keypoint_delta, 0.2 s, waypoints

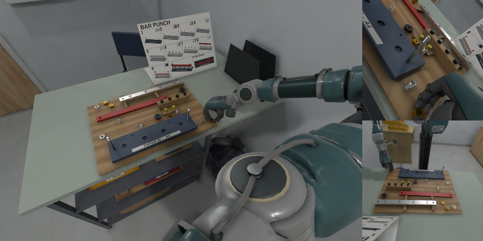R 134 522 453, 0 100 0, -80 0 60, 9, tips 15 36 123, 23 61 125, 6 60 124, -10 40 64, -21 39 58. Base. Camera 1348, 0 76 65, 100 0 0

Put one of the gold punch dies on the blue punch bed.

R500499500493500505507500494t501512496i499492497m500494498r500500497l501500498
